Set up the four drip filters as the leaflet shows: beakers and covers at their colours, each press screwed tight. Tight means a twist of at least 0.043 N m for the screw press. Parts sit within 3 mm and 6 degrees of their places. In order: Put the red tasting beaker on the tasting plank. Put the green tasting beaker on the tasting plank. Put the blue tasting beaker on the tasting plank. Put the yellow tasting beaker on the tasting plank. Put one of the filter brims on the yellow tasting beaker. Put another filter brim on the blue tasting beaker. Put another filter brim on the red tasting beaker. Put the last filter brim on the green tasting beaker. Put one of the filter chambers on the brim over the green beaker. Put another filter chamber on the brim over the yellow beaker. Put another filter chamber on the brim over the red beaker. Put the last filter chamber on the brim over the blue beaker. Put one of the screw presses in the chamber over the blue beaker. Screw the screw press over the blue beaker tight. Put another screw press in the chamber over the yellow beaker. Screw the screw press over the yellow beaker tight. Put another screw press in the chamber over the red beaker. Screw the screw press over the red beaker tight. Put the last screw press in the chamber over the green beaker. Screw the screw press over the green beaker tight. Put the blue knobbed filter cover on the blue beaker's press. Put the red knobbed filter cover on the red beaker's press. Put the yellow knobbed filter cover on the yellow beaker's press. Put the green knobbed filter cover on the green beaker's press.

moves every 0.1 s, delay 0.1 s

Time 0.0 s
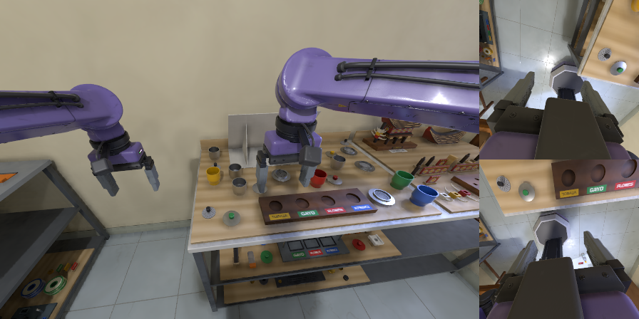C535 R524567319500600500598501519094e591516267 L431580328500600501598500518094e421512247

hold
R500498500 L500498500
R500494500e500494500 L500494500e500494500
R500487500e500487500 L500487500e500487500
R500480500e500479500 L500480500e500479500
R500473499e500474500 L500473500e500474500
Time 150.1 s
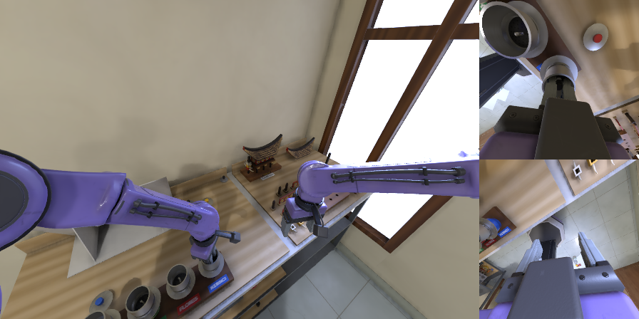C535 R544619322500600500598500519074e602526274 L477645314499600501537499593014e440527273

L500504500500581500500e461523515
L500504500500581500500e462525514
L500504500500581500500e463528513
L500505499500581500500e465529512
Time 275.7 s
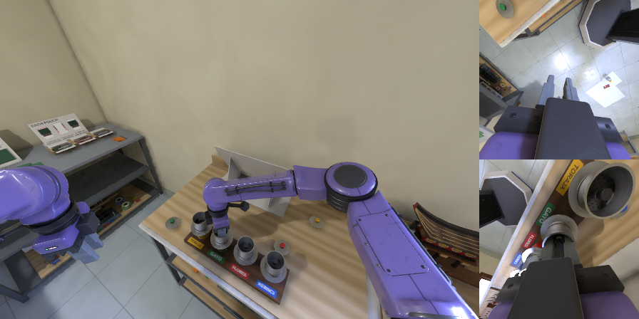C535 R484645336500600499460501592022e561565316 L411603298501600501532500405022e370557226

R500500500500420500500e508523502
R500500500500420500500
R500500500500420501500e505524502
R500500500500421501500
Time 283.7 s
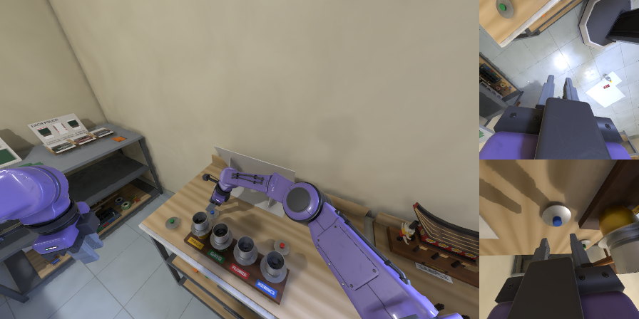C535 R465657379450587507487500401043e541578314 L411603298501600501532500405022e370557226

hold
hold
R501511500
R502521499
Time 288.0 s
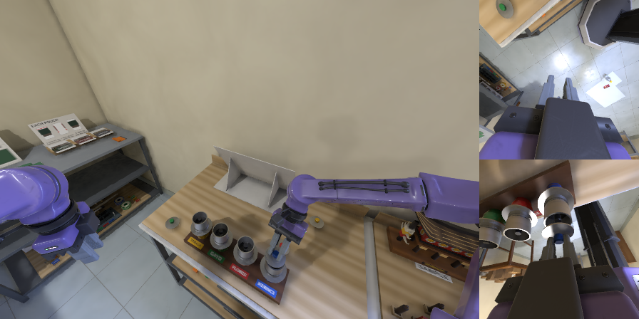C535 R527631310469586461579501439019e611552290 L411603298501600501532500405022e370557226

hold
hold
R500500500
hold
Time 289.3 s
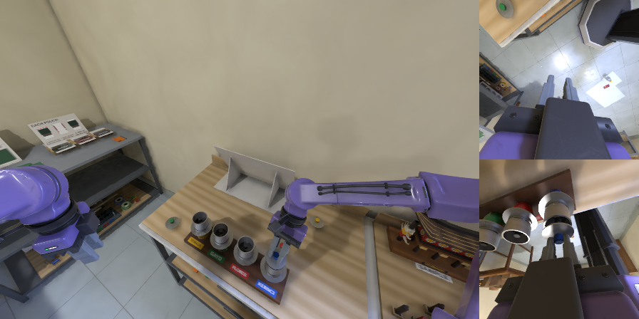C535 R527632309473591468580502440019e610550289 L411603298501600501532500405022e370557226

R500501500
R500502500
R501504501
R501506501
R501507500
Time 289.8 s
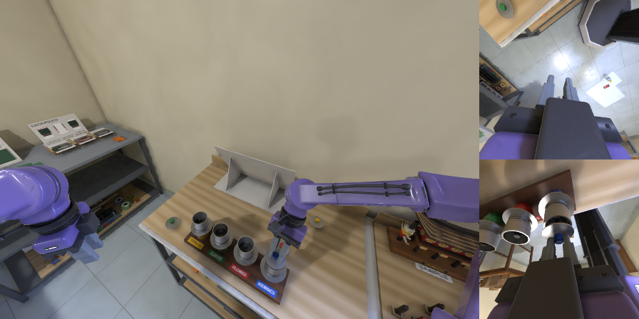C535 R527632309473591468580502440019e610550290 L411603298501600501532500405022e370557226

R500508500
R500507499
R500506499e501505502
hold
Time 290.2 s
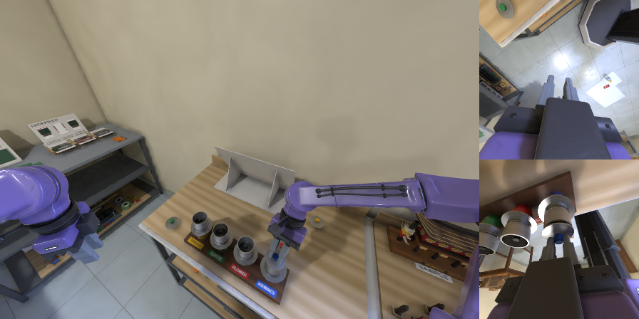C535 R527635310473591467580502440019e609551290 L411603298501600501532500405022e370557226

R500502500
hold
hold
R500500500501500500515
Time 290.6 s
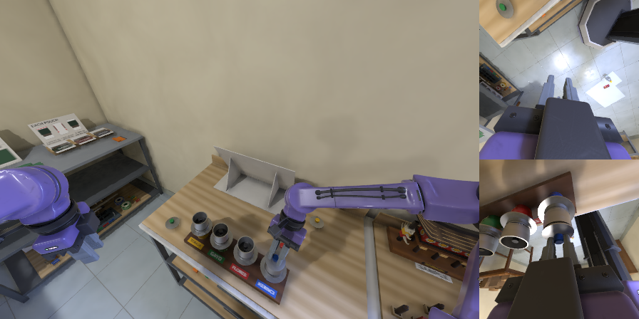C535 R527636309473591467580502440019e610552291 L411603298501600501532500405022e370557226

R500500500501500500514
hold
hold
hold
R500489500
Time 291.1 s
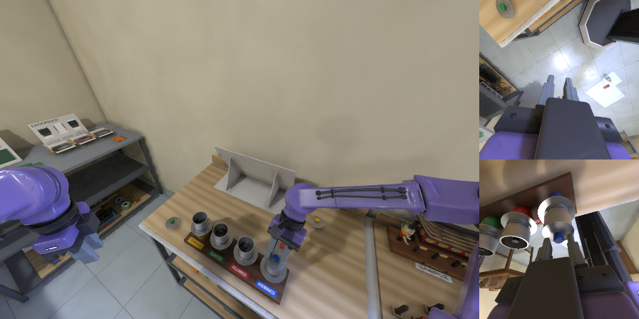C535 R527636309473591468580503440033e610552290 L411603298501600501532500405022e370557226

R500476502
R507475514501498498500
R517487530503496497500
R525507544504493496500e494504509
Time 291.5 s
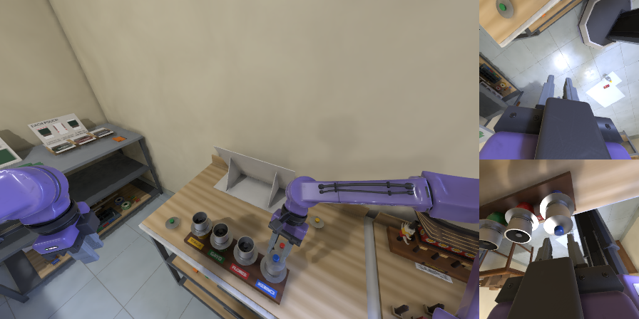C535 R528630311474591469580503441033e610550289 L411603298501600501532500405022e370557226

R530525551505493495510e492511515
R530539551506492495500e490516519
R529549547506492495500e487517521
R523553537506493496500e486519521
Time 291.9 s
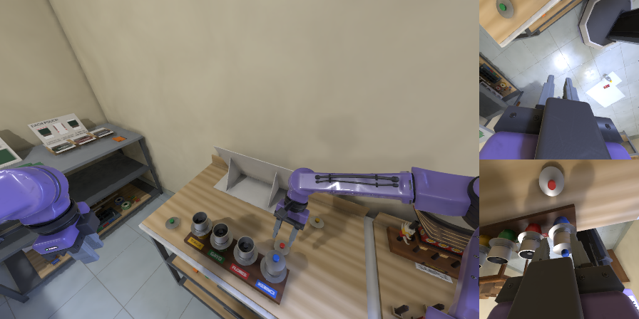C535 R537637327481594472585501447043e608552292 L411603298501600501532500405022e370557226

R516554527506493496500e487520520
R509547516506495497500
R505537509505496497500
R502523504
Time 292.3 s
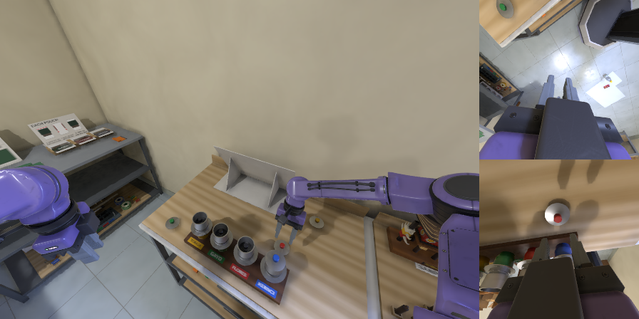C535 R542653335486596475588501453043e604558299 L411603298501600501532500405022e370557226

hold
R500504500
hold
hold
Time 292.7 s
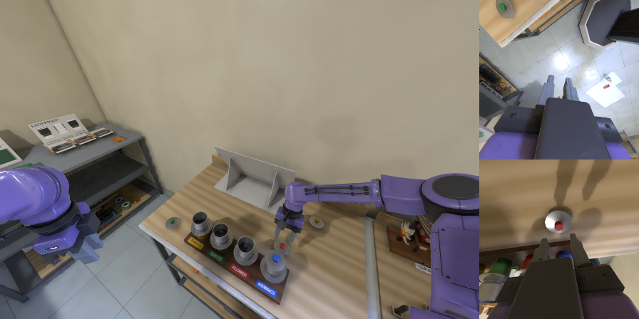C535 R542658336488597477589500455043e602560301 L411603298501600501532500405022e370557226

hold
R501511500
R501523500499500501500
R501531500
R501531500e493517509
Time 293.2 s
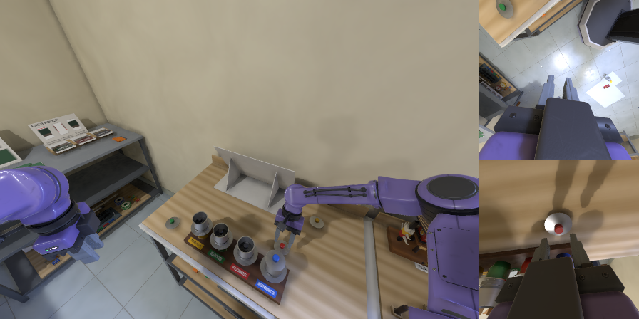C535 R542662336488597477589501455043e602561302 L411603298501600501532500405022e370557226

R501523500e497513505
R500515500501500500465
R500507500501499500500
hold
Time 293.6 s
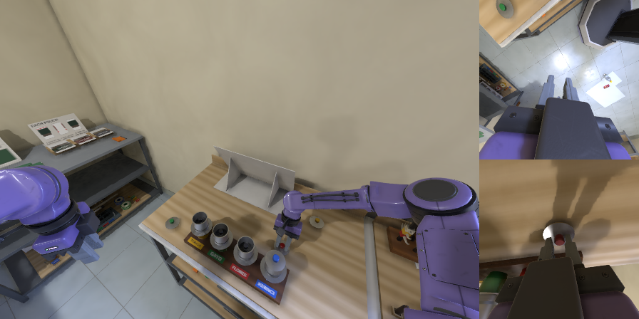C535 R542669336487596477589501455019e600565304 L411603298501600501532500405022e370557226

R500502500500498500500
R500502500500499500500
hold
hold
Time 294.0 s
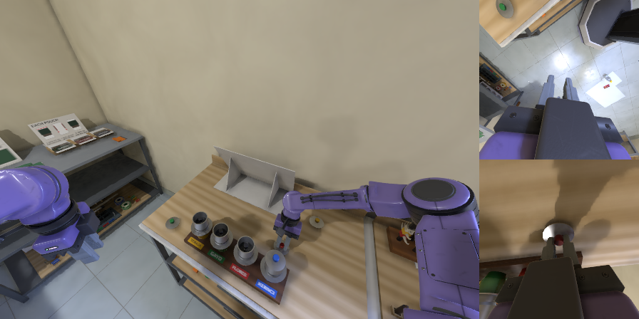C535 R542669336488596476590501456018e600566304 L411603298501600501532500405022e370557226

R501487500
R500471500
R497450499e511477486
R492437495e510473484
R483432493e505471486
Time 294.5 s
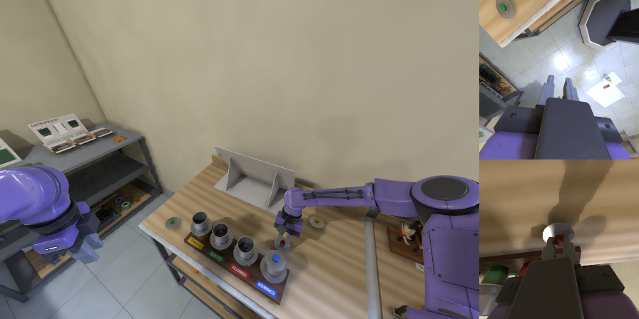C535 R542662336488597477590501456018e601562302 L411603298501600500532500405022e370557226

R474433491e496469490
R462440488e486470497
R451450484e477471503
R442462480e468475509
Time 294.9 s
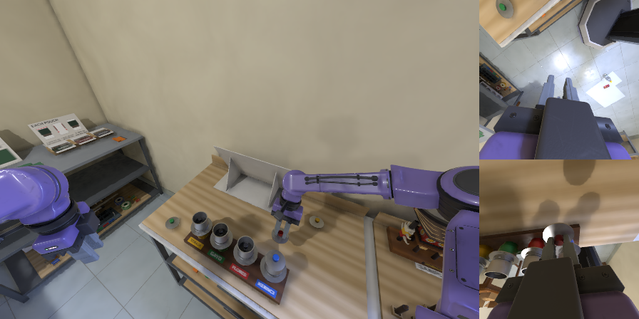C535 R535641334487597477590501456018e602552298 L411603298501600501532500405022e370557226

R436473478e461479513
R437485477e458484514
R441495479e459490514
R456504484
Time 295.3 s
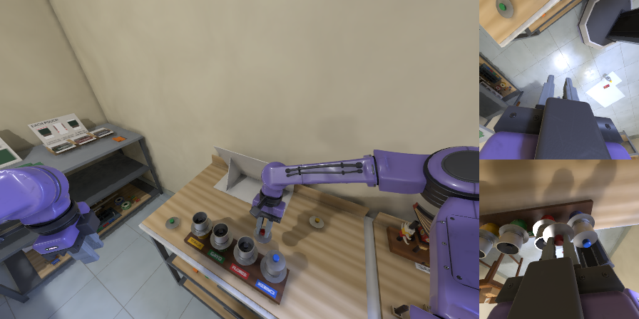C535 R516631327488597477590500456018e591545301 L411603298501600501532500405022e370557226

R472510489
R486509495
hold
hold
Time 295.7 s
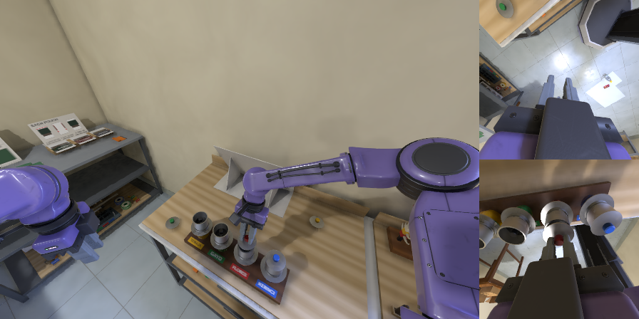C535 R505632323488597477590500456018e582544305 L411603298501600501532500405022e370557226

hold
hold
R500501500
R501503499
R501505499
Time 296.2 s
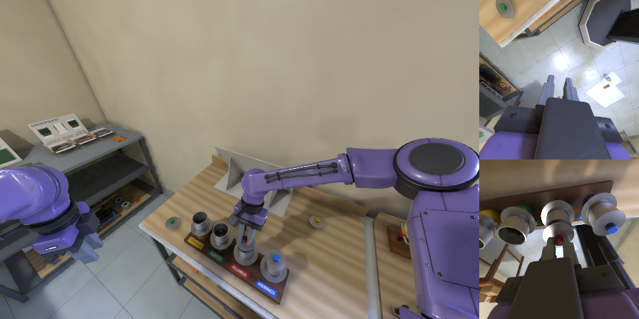C535 R504633323488596477590501456018e581544305 L411603298501600501532500405022e370557226

R501507499
R500507500
R501507500
R501507501
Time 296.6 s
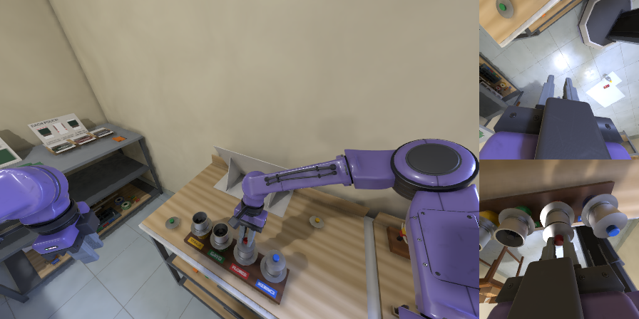C535 R505635322488596477590501456018e581545305 L411603298501600501532500405022e370557226

R501506501
hold
hold
hold
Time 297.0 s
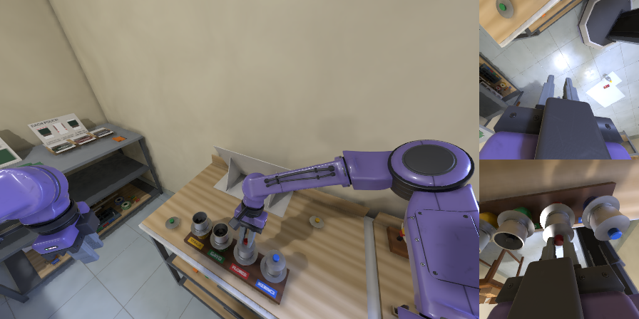C535 R505637323488596477590501456018e581546306 L411603298501600501532500405022e370557226

R501501500500500500514
hold
hold
hold
R500495499
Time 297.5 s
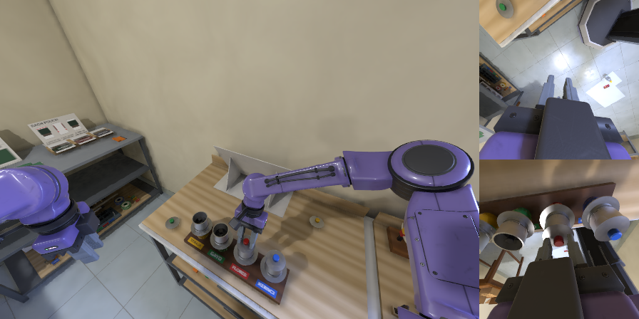C535 R505637323488596476590501456032e581546306 L411603298501600501532500405022e370557226

R499483499e504494496
R505472502501499500500e510490491
R522471511502497499500e521491487
R542478520503495498500e530496485
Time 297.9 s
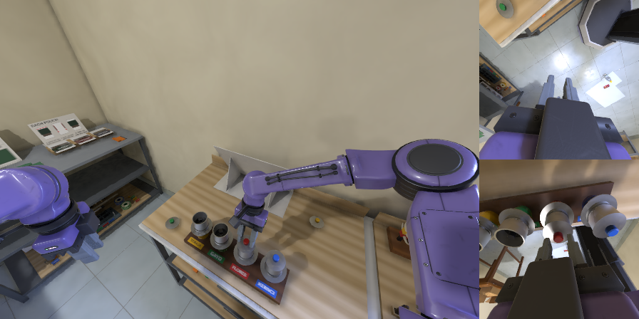C535 R505633323488596477590501456032e582544305 L411603298501600501532500405022e370557226

R557491527504494498500e537504485
R563501531504493498510e538510486
R565509532505493498500e536514486
R565512533505493497500e533516487
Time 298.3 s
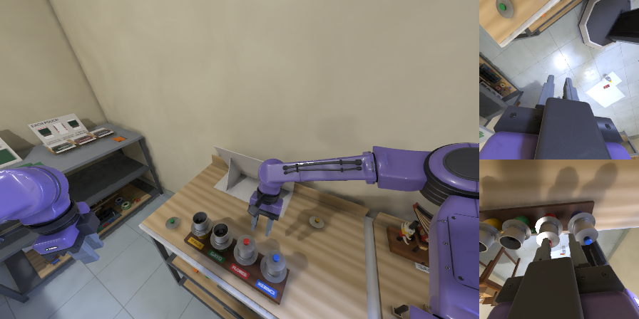C535 R520628330490598480592501461042e592544300 L411603298501600501532500405022e370557226

R565515534505493497500e530518488
R565516534505493497500e528519489
R566518533505493497500e526519488
R567517532505493498500e524519488
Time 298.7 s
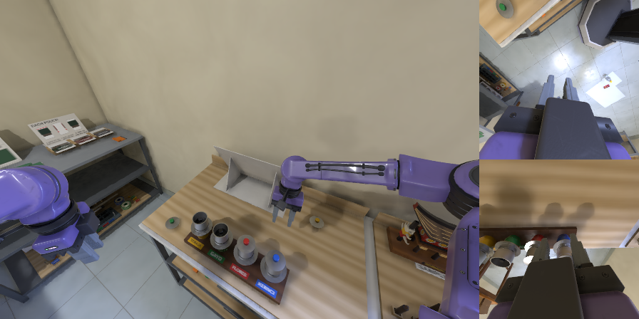C535 R540632341494599485595501469042e603550296 L411603298501600501532500405022e370557226

R567516532505493498500e522519488
R567515533506493498500e520519489
R566518532506493498500e517519491
R565522532506493498500e513519494
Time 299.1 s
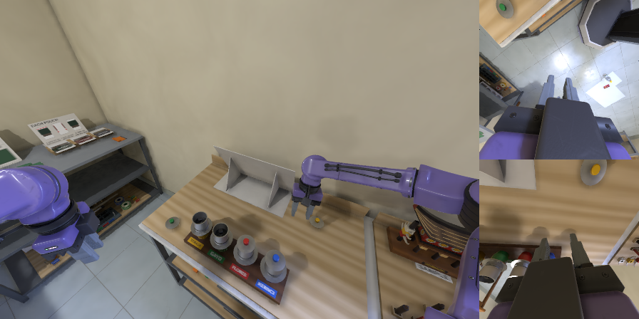C535 R561637351496599490597501476042e610556292 L411603298501600501532500405022e370557226

R563527531506493498500e509520498
R558532529505493498500e505521502
R548538525505494498500
R536541519505495498500
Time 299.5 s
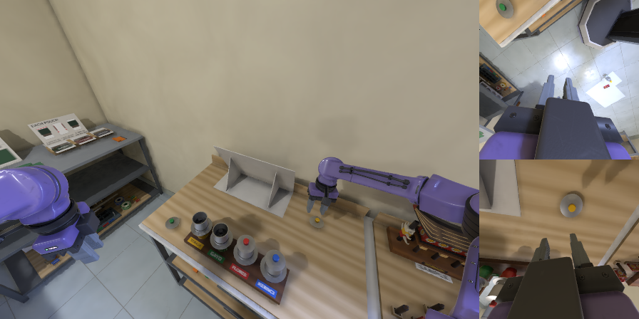C535 R580645361498600495599501484042e614562291 L411603298501600501532500405022e370557226

R522537513504496499500
R511528507503497499500
R504516504
hold
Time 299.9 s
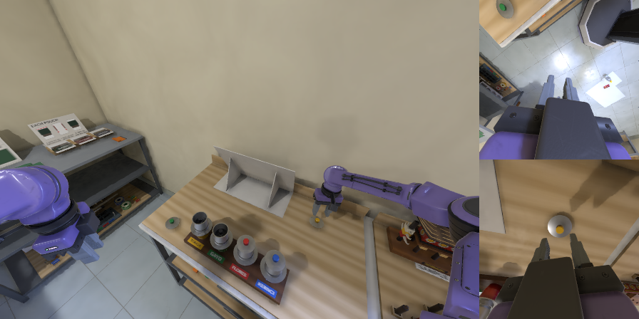C535 R590656365499600499599501489042e613567293 L411603298501600501532500405022e370557226

hold
hold
R501512500501500500500
R501523501
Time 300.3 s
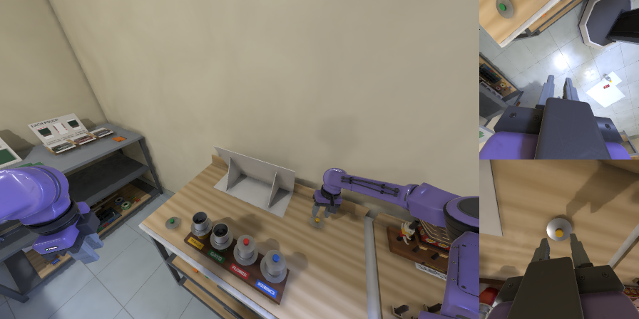C535 R590658366500600500599500489042e613568294 L411603298501600501532500405022e370557226

R501531501
R501531501
R501523500
R501514500501499500465
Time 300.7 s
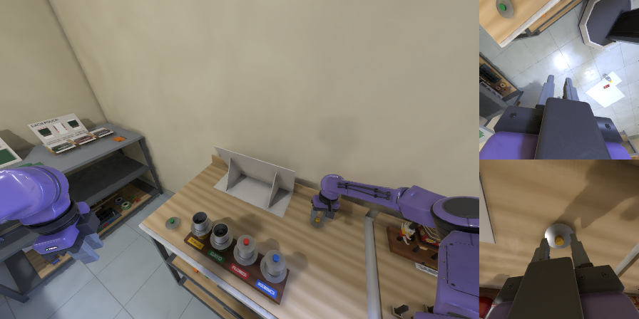C535 R590667366500600500599500489042e611570296 L411603298501600501532500405022e370557226

R500506500
R499502500501498500500
hold
hold
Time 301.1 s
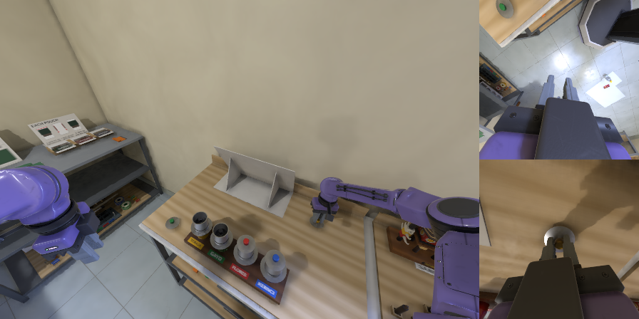C535 R590670367499600501600501490019e610572297 L411603298501600501532500405022e370557226

hold
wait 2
R500486500e505496494
R499469500e509492490
R498448500
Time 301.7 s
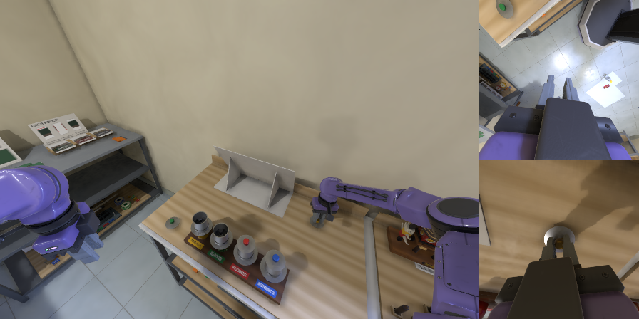C535 R590669366499600501600501491019e610572297 L411603298501600501532500405022e370557226

R495435499
R490429498
R483428497
R473432497e500477492
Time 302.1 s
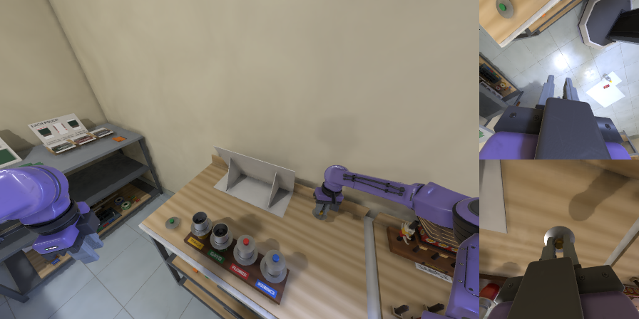C535 R589651366499600502600501491018e614566291 L411603298501600501532500405022e370557226

R462437495e494477499
R448450493e487477505
R437462491e480476511
R429478490e474478517
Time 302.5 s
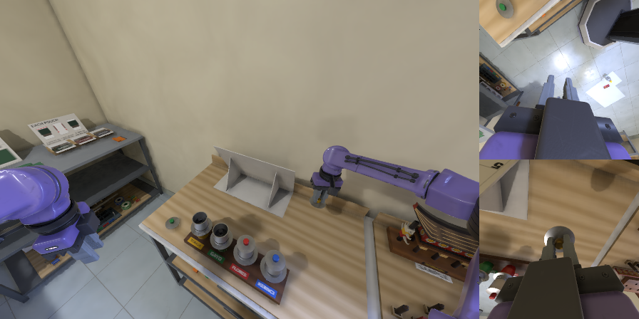C535 R578631365499600502600501491018e613558290 L411603298501600501532500405022e370557226

R425489490499500500500e469480520
R424496490e465482522
R425499490e462485523
R425499490e459487522
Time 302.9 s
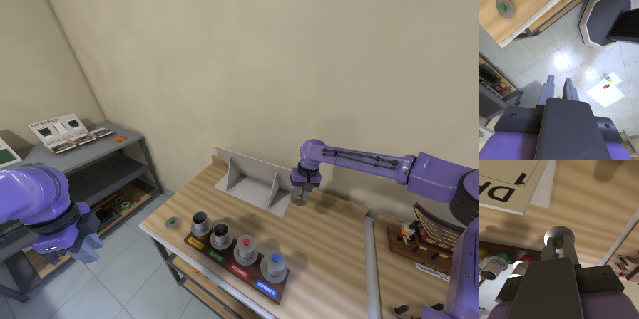C535 R556625362500600501600500491018e604551296 L411603298501600501532500405022e370557226

R425498491e456489522
R424498491e453491521
R424499491e450493520
R424500491e447495518
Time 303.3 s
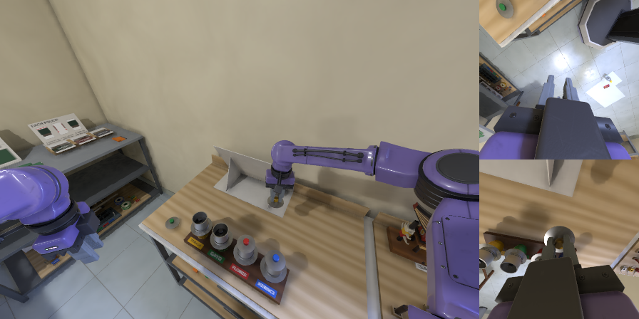C535 R532625359500600500600500491018e590547303 L411603298501600501532500405022e370557226

R424500490e445497515
R423499491e442500513
R423500491e440503510
R422500490e438505507
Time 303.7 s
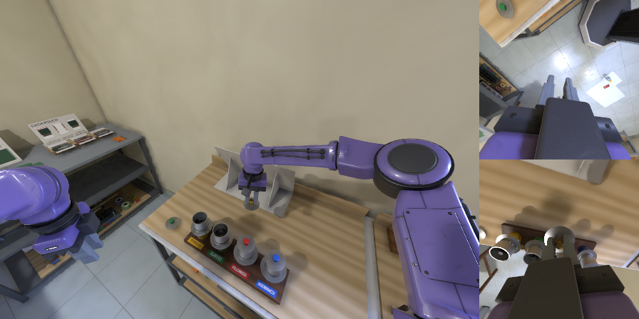C535 R508625356500600500600500491018e573546308 L411603298501600501532500405022e370557226

R423502490e437509504
R423503490e435514501
R424506491e434520498
R429512492e438525495
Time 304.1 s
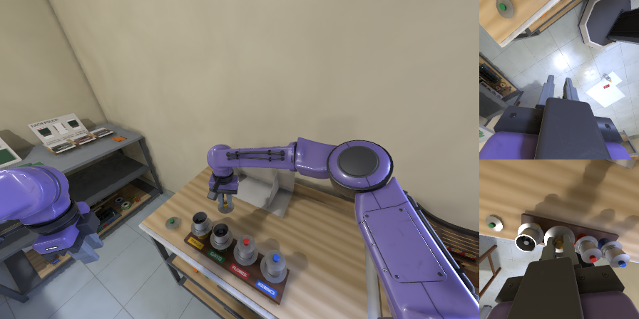C535 R483625353501600500600499491018e552548310 L411603298501600501532500405022e370557226

R439518492e445527493
R457522494e460525494
R474522497
R489515500
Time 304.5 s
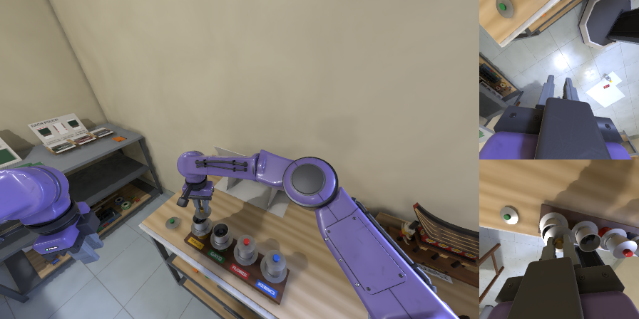C535 R463630350500600500600500491018e534557308 L411603298501600501532500405022e370557226

R497508501
hold
hold
R500500500
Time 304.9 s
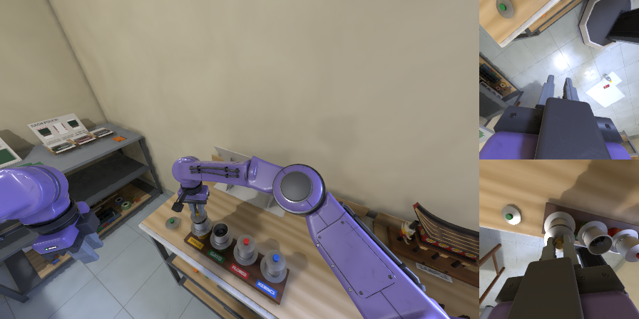C535 R460634350500600501600500491018e531559308 L411603298501600501532500405022e370557226

hold
R500501501
R501502501
R501504501
R501506501
